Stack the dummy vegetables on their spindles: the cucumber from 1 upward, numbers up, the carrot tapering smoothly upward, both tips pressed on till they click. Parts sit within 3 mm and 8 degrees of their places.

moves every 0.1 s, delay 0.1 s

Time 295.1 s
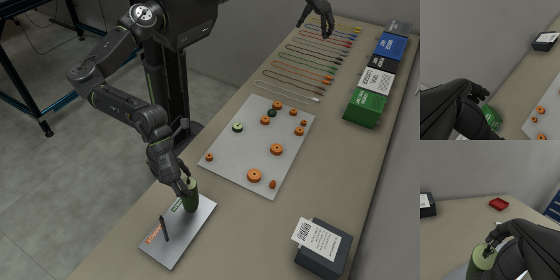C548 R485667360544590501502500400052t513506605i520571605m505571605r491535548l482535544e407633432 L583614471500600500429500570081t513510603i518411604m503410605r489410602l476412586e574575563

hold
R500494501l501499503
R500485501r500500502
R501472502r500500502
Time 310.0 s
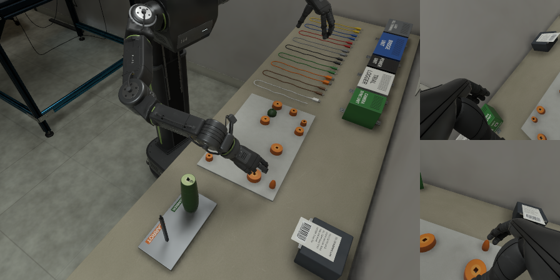C548 R536683389526588539582500443064t513501605i520577605m505577606r491533555l482533549e443647428 L583614471500600500429500570081t513510603i518411604m503410605r489410602l476412586e574576563

R504531504
R501517502499498500500
hold
hold
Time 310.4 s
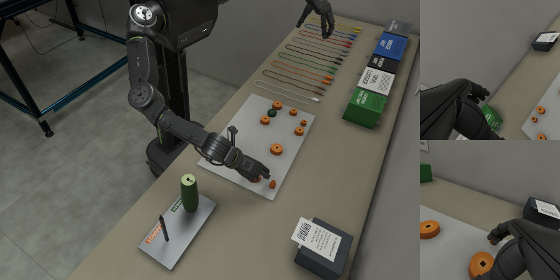C548 R538693390524588540586500449064t513501605i520577605m505577606r491533555l482533549e449651431 L583614471500600500429500570081t513510603i518411604m503410605r489410602l476412586e574576563

R500500502
hold
hold
R499508502t500504500i500495500m500496500l501499501
R499515502
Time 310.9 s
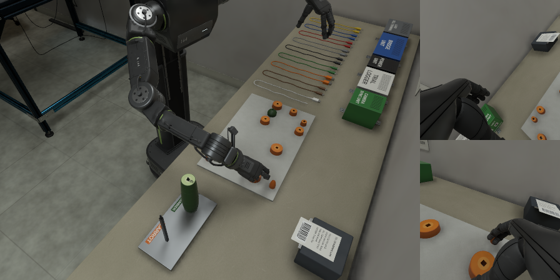C548 R538694390524588540586500449064t513501605i520577605m505577606r491533555l482533549e449652431 L583614471500600500429500570081t513510603i518411604m503410605r489410602l476412586e574576563

R499518502i500495500m500495500
R500515501t500504500i500495500m500495500
R500510501i500495500m500495500
Rt500504500i500495500m500495500
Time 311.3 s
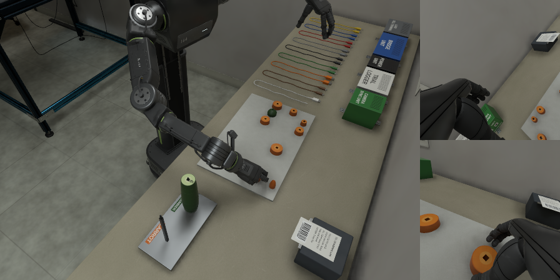C548 R538699390524588540586500449054t513505605i520571605m505572606r492533555l482533550e451654432 L583614471500600500429500570081t513510603i518411604m503410605r489410602l476412586e574576563

Rt500504500i500495500m500494500
Ri500495500m500494500
Rt500504500i500495500m500497500
Rt500499500i500495500m500500499
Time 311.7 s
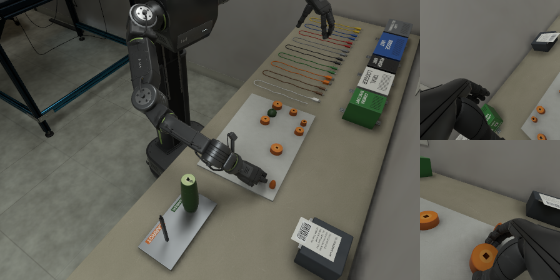C548 R538700390524588540586500449044t513509605i520565605m505566606r492533555l482533550e451654432 L583614471500600500429500570081t513510603i518411604m503410605r489410602l476412586e574576563

Rt500504500i500499500m500497499
Rt500510499i500497499m500494498r500501498l500500498
Rt500516498i500495499m500493498r500500497
Rl501500498
Rt500515498i499493499m500492498r500500498l501500498
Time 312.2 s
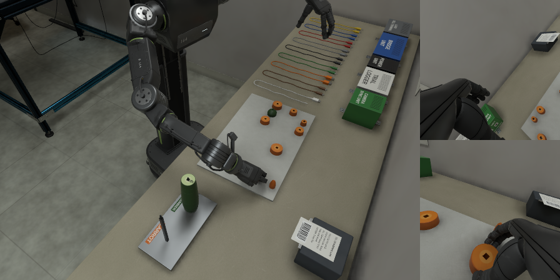C548 R538700390524588540586500449042t513510605i520564605m505565605r492534553l482533548e451654432 L583614471500600500429500570081t513510603i518411604m503410605r489410602l476412586e574576563

R499498502r500500498
R499493502t501514498m500491498r500500498l500500498
R499486501
R499474501500501500500r500500498l500500498
R497463500500502500500e492484492
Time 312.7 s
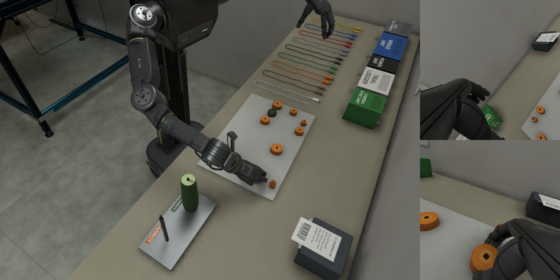C548 R538699390524588540586500449042t513510604i520563605m505564605r492533551l482533546e450654432 L583614471500600500429500570081t513510603i518411604m503410605r489410602l476412586e574576563

R492451496500506500500e483479490
R485443490500511500500r500501498l500501499
R475443483500516500500
R468444477500519499500
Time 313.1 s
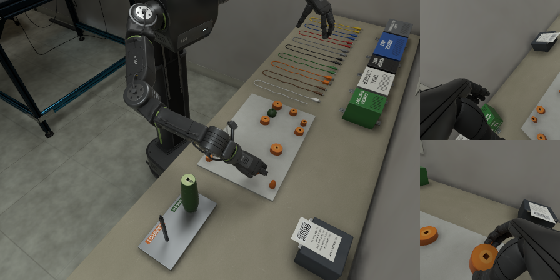C548 R536685389526589538583500444042t513510604i520563605m505564605r492533549l482533544e445648429 L583614471500600500429500570081t513510603i518411604m503410605r489410602l476412586e574575563

R462450473501522499500
R459454471501523499500
R458460470500523500500
R457464469500523500500
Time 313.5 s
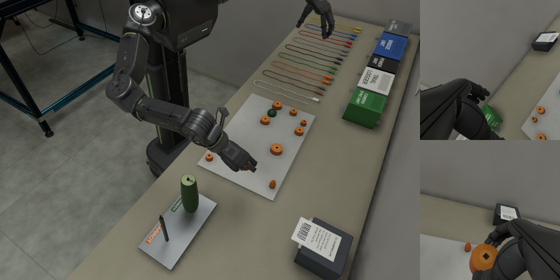C548 R526669380535588532568500427042t513510604i520563605m505564605r492534548l482534544e434641427 L583614471500600500429500570081t513510603i518411604m503410605r489410602l476412586e574575563

R457468468500524500500
R456472467500524500500
R456476467500524500500
R455480466500524500500e482485501
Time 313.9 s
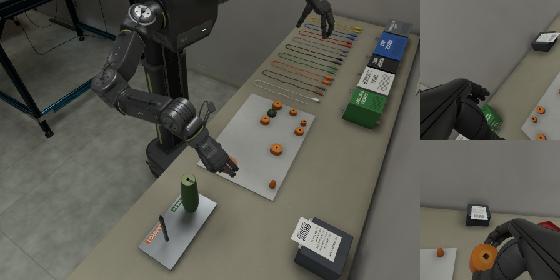C548 R512659369542588522546500411042t513510604i520563605m505564605r492534548l482534544e425636427 L583614471500600500429500570081t513510603i518411604m503410605r489410602l476412586e574575563

R453483465500524500500
R452487464499524500500
R450490463499524500500
R448494461500524500500
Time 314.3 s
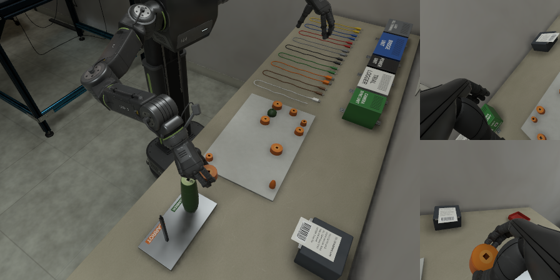C548 R497653357546588511522500402042t513510604i520563605m505564605r492534548l482534544e419632427 L583614471500600500429500570081t513510603i518411604m503410605r489410602l476412586e574575563

R447497460500523500500
R447500459500522501500
R451507463499519501500
R459513469499515501500r500501499l500501499
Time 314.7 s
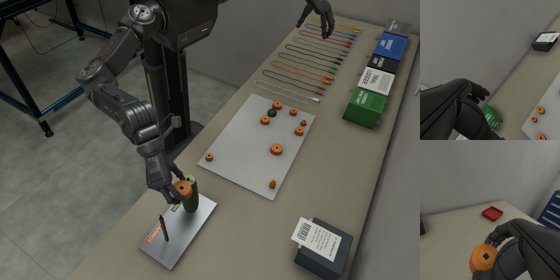C548 R481652344547588499496501400042t513510604i520563605m505564605r492534548l482534544e416630428 L583614470500600500429500570081t513510603i518411604m503410605r489410602l476412586e574575563

R471518479499510501500
R483519489
R492514496
Rr499501500
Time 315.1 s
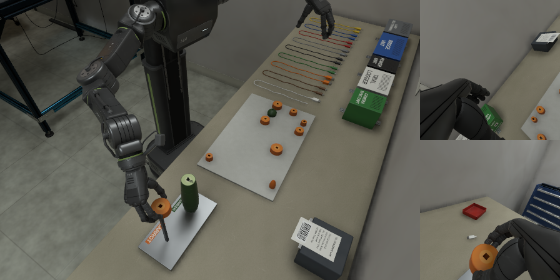C548 R470657335546588492483500401042t513510604i520563605m505564605r492535547l482535543e417631428 L583614470500600500429500570081t513510603i518411604m503410605r489410602l476412586e574575563

R499502501
hold
hold
hold
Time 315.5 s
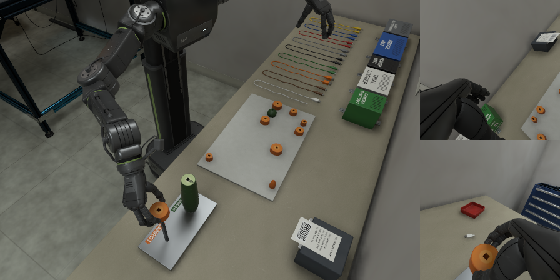C548 R469659335546588492482500402042t513510604i520563605m505564605r491536547l482535543e417632428 L583614471500600500429500570081t513510603i518411604m503410605r489410602l476412586e574575563

R501500500
R501502499499499501500
R501505499
R500508501
R500510502500500501500
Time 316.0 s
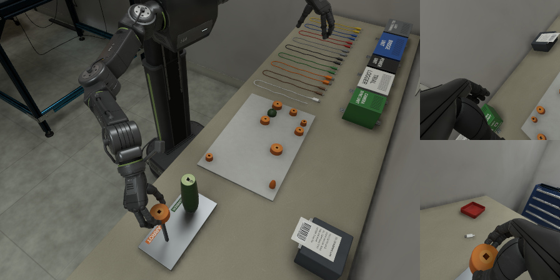C548 R469660334545589492483499401042t513510604i520563605m505564605r491536547l482535543e418632428 L583614470500600500429500570081t513510603i518411604m503410605r489410602l476412586e574575563

R500511502
R500514502
R500517502
R500524502
